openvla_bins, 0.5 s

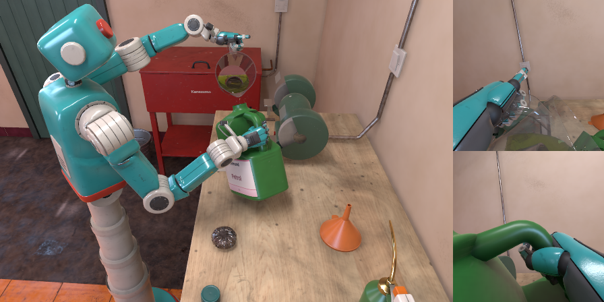R 109 -70 927, 45 -36 82, 81 -22 -54, 0, tips 24 43 68, 13 23 47, 4 22 47, -6 19 44, -14 19 43. L 46 -289 958, 50 86 -7, -85 48 -21, 0, tips 42 -63 52, 14 -25 42, 3 -25 40, -8 -25 38, -19 -29 37. Camera 1657, -1 -80 -60

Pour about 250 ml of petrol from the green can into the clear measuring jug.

128 128 128 128 128 128 0 128 128 128 128 128 128 127 128 128 128 128 128 128 128 128 127 128 137 108 130 126 0 128 128 128 128 128 128 128 128 128 128 128 128 128 128 128
